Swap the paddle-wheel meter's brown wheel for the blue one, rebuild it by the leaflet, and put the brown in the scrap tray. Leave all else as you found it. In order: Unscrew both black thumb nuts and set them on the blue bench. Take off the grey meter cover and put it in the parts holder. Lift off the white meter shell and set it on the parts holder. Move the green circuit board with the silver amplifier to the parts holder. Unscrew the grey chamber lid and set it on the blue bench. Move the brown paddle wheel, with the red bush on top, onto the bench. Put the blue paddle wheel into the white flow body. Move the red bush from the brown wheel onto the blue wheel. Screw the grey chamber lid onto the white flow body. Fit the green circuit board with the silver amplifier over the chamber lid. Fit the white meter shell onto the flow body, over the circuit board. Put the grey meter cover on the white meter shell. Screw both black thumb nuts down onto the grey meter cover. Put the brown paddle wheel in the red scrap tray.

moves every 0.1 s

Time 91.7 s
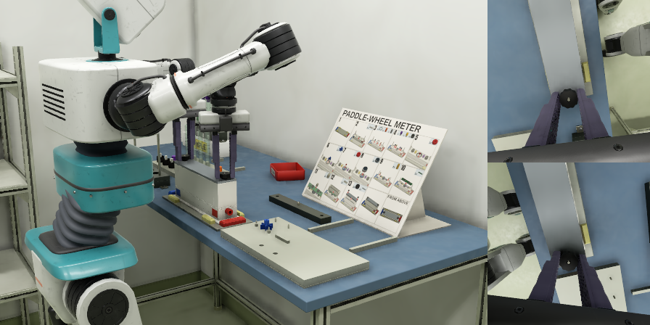C514 R487608633500600500597500526029e518518568 L456608685500600500418500443028e399549734

R500500500500445500500 L500500500500446500500
R500500500500445500500 L500500500500445500500
R500500500500446500500e504508499 L500500500500445500500e499496500
R500500500500446500500 L500500500500446500500
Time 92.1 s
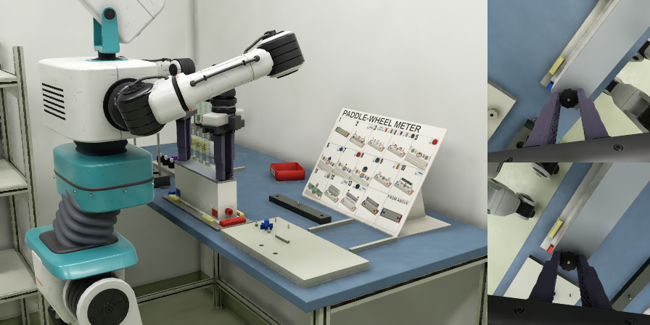C514 R487608633500600500545500589029e520523568 L456608685500600500487500401028e399548734

R500500500500446500500 L500500500500446500500
R500500500500446500500 L500500500500446500500
R500500500500445500500e502507499 L500500500500446500500
R500500500500445500500 L500500500500445500500e499495500
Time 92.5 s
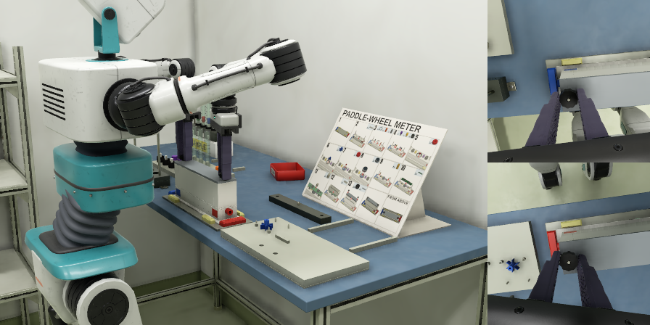C514 R487608633500600500464500593029e521527567 L456608685500600500565500424028e399548734

R500500500500446500500 L500500500500445500500
R500500500500446500500 L500500500500446500500
R500500500500445500500 L500500500500446500500
R500500500500445500500e501505500 L500500500500446500500
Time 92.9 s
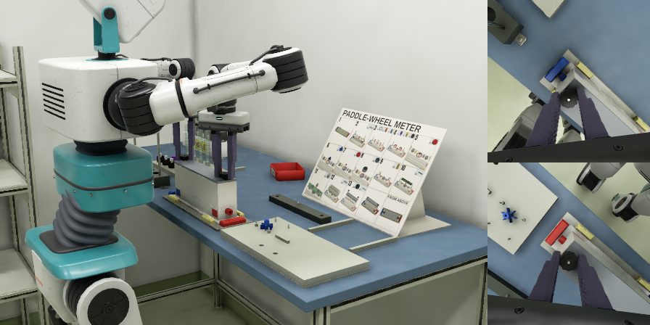C514 R487608633500600500406500535029e522531567 L456608685500600500600500497028e399546734

R500500500500449500510 L500500500500449500510
R500500500500466500508 L500500500500465500509e499495500
R500500500500488500500 L500500500500488500500
R500500500500518500500 L500500500500518500500
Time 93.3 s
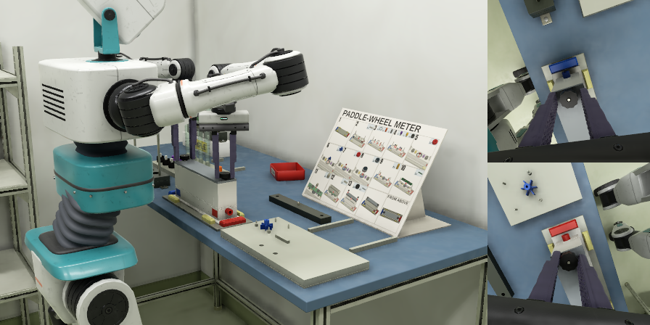C514 R487608633500600500400500500034e522532567 L456608685500600500594500533038e399545734

R500500500500543500500e499492499 L500500500500543500500
R500500500500553500500 L500500500500553500500
R500500500500555500500 L500500500500554500500
R500500501500555500500e498492500 L500501500500554500500
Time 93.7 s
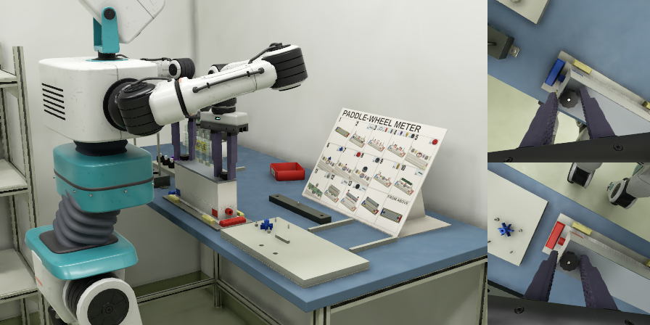C514 R487608633500600500431500572037e522529567 L456608685500600500590500456037e399546734

R500500500500554500500 L500500500500555500500
R499500500500554500500 L500500500500555500500
R499500500501554500500e497491499 L500500500501554500500e501499501
R500500500501554500500 L500500500501554500500
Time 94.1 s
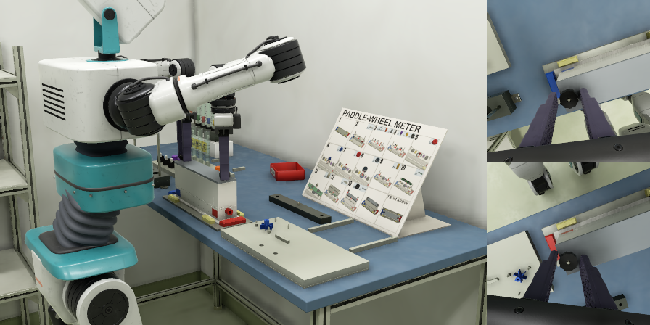C514 R487608633501600500507500600037e521526568 L456608685500600500527500404037e399547734

R500500500500554501500 L500500500500555500500
R500500500500555501500e497490500 L500500500500554500500
R500500500500555500500 L500500501500554500500
R500500500500554500500 L500500500500555500500
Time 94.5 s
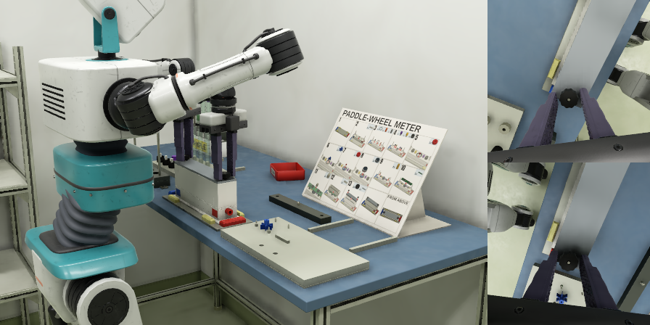C514 R487608633500600500579500561037e519521568 L455608685500600500446500416037e399548734

R500500500500554500500e495489500 L500500500500554500500
R500499500500554500500 L500500500500554500500e500498500
R500499500500554500500 L500500500500554500500
R500500500500554500500 L500500500501554500500
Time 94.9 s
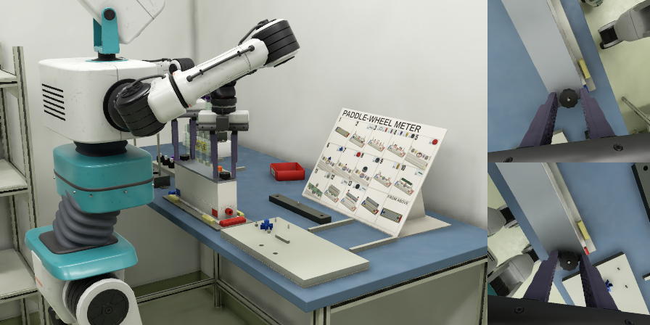C514 R487607633500600500599500483037e517517568 L456608685500600500401500483037e399549734

R500501500500555500500e494487502 L500500500500555500500
R500500500500555500500 L500500500500555500500
R500499500500554500500 L500500500500554499500
R500500500500554500500 L500500500500554499500
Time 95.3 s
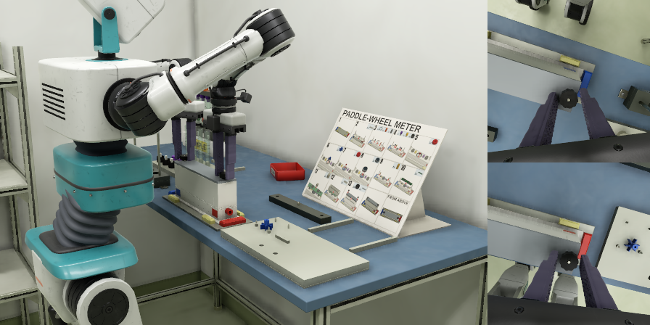C514 R487608633500600500553500415037e514512569 L456608685500600500422500562037e399550734

R500500500500554499500e490484503 L500500500500554500500e499500500
R500500500500554500500 L500500500500554500500
R500500500500554500500 L500500500500554500500
R500500500500554500500e487483505 L500500500500555500500
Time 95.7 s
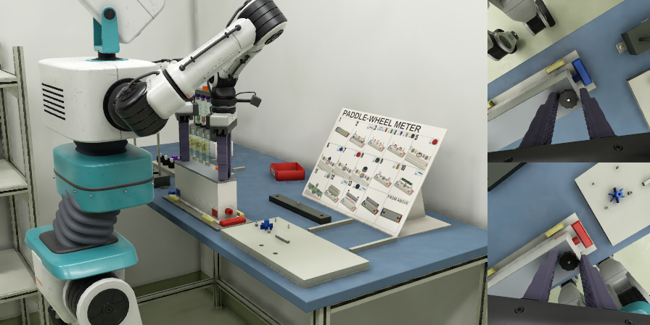C514 R487608633500600500473500404037e510505570 L456608685500600500494500600037e399551734

R500500500500551500487 L500500500500551500487
R500499500500534500500 L500500500500534500500
R500500500500515500500 L500500500500516500500
R500500500500505500500
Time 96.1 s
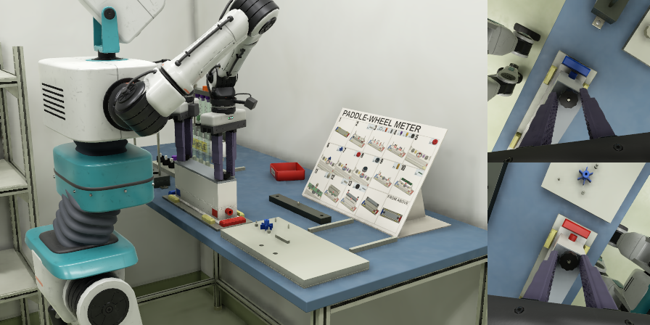C514 R487608633500600500435500424031e506500572 L456608685500600500537500593029e399552734

hold
L500500500500500500500
hold
R500500500500500500494 L500500500500500500494
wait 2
R500500500500477500500 L500500500500477500500e499496501
R500500500500453500500 L500500500500453500500
